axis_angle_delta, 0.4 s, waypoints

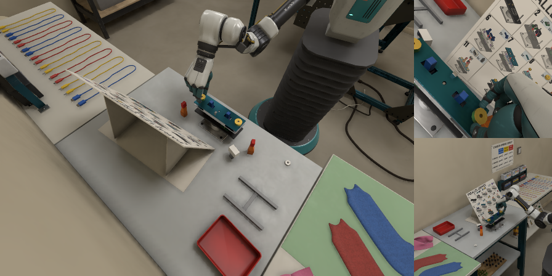R 617 -415 112, -1 1 -100, 100 0 -1, 14, tips 15 27 123, 16 68 125, 6 44 67, -10 40 59, -22 40 54. Base. Camera 1039 -204 630, -45 -20 -87, -44 90 2

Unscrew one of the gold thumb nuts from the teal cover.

position: 0.1 0.1 -0.1; rotation: 0.00 0.00 -1.00 55.8; gripper: 1.2; thumb: 0.0 0.2 0.1; index: -0.1 -0.3 0.1; middle: 0.0 0.0 0.7; ring: 0.0 0.0 0.7; little: 0.1 -0.1 0.6
base: 0.0 0.0 0.0
